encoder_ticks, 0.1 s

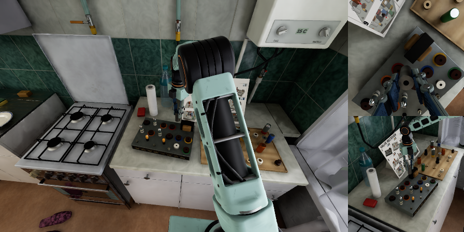R joints -27 42 -14 78 11 62 51, 584 179 179, -1 0 -100, -65 -76 1, 26. Torso joints 432. Base. Camera 2 143 712, 72 7 -69, 10 -100 0
1743,2522,1886,2932,2168,2758,2632,26,432,0,0,2048

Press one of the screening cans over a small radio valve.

1705,2571,1908,2836,2156,2796,2637,19,432,0,0,2048
